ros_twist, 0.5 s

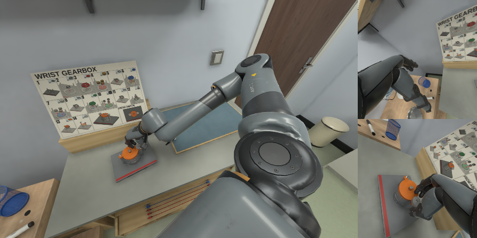R 486 -101 94, 0 0 -100, 82 57 0, 40, tips 17 18 123, 26 75 124, 6 75 125, -13 40 66. L 480 218 432, 0 0 -100, -92 -40 0, 96, tips 17 13 122, 29 -106 123, 6 -107 125, -18 -107 121. Base. Head -38 45. Camera 114 -51 600, 55 -44 -71, -62 -78 0

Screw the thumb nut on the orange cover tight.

right_twist: {linear: {x: -0.001, y: 0.000, z: -0.001}, angular: {x: 0.00, y: 0.00, z: 0.00}}
right_gripper: {position: 0.030}
right_thumb: {thumb_x: 0.000, thumb_y: 0.010, thumb_z: 0.000}
right_index: {index_x: 0.000, index_y: -0.009, index_z: 0.000}
right_middle: {middle_x: 0.000, middle_y: -0.010, middle_z: 0.000}
right_ring: {ring_x: 0.000, ring_y: 0.000, ring_z: 0.000}
left_twist: {linear: {x: 0.000, y: 0.000, z: 0.000}, angular: {x: 0.00, y: 0.00, z: 0.00}}
left_gripper: {position: 0.096}
left_thumb: {thumb_x: 0.000, thumb_y: 0.000, thumb_z: 0.000}
left_index: {index_x: 0.000, index_y: 0.000, index_z: 0.000}
left_middle: {middle_x: 0.000, middle_y: 0.000, middle_z: 0.000}
left_ring: {ring_x: 0.000, ring_y: 0.000, ring_z: 0.000}
cmd_vel: {linear: {x: 0.000, y: 0.000}, angular: {z: 0.000}}
head: {pan: 0.00, tilt: 0.00}
